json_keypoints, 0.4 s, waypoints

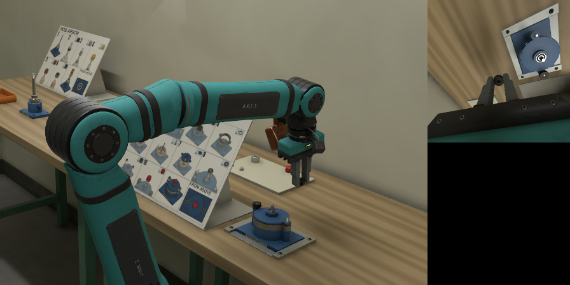R 248 -353 133, 12 -13 -98, -36 92 -17, 21. Base. Camera -1027 165 696, 92 -21 -33, -20 -98 5
{"arm": {"points": [233.5, -336.8, 250.9, 255.7, -371.3, 136.3, 241.0, -333.8, 129.4]}, "base": [0.0, 0.0, 0.000]}

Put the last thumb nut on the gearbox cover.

{"arm": {"points": [163.7, -295.8, 240.4, 176.1, -307.6, 120.5, 152.1, -285.3, 120.3]}, "base": [0.0, -0.2, 0.000]}
